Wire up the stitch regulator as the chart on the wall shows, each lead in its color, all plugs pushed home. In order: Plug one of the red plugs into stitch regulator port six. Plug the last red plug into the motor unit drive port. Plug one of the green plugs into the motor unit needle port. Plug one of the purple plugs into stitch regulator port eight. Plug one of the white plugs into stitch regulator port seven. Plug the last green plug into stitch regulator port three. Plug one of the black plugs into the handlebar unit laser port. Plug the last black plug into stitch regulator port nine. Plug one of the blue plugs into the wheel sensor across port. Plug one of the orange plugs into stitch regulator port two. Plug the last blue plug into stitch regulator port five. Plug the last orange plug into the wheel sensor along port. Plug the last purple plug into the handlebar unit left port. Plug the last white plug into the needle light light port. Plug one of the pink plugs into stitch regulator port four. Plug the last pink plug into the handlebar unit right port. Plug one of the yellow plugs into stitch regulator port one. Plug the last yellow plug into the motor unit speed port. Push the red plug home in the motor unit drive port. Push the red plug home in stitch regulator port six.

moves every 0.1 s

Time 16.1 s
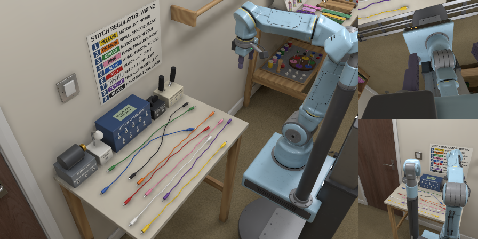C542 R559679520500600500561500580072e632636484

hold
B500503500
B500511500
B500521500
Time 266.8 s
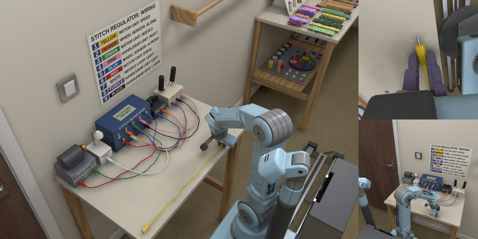C542 R546772506517596521578500438012e570678435

R500497500
R500493500
R500487500
R499482501500499500500
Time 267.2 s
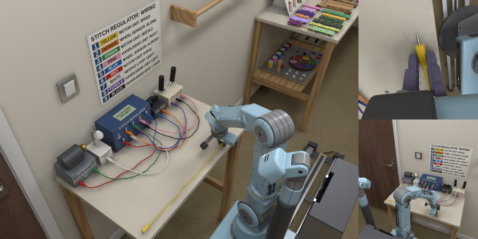C542 R546769506517596521578500438012e571678434

R496476503500498500500
R492473505500496500500
R483475510500491500500
R473479516500487500500
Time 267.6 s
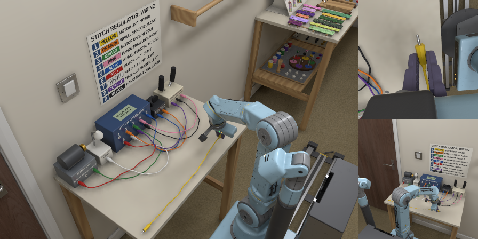C542 R542758508516596523583500444012e572678432

R468483518500485500500
R467485518500484500500
R466488518501483500500
R465489519501483500500
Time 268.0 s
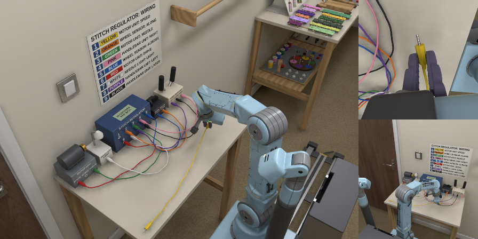C542 R527751517510596526594499466012e566678439

R467490517500483501500
R468491514500482501500
R467491509500482500500
R466490505500482500500
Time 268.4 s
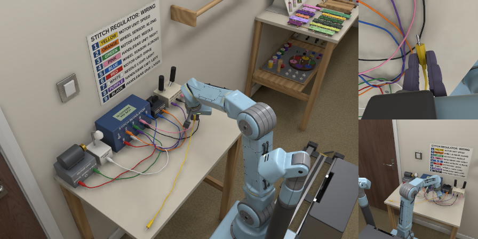C542 R513747523503596527600499492012e559680445

R466491502500483501500
R465491500501483501500
R466493498501483500500
R465494496500482500500
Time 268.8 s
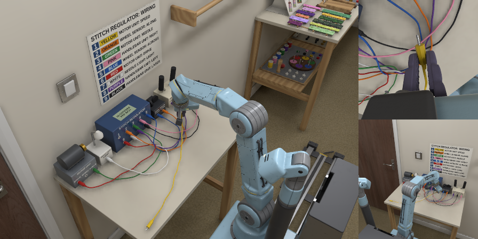C542 R498743523495596528598499518012e554681449

R466496493500483500500
R467497489500483500500
R468499484500482500500
R469501479500482501500
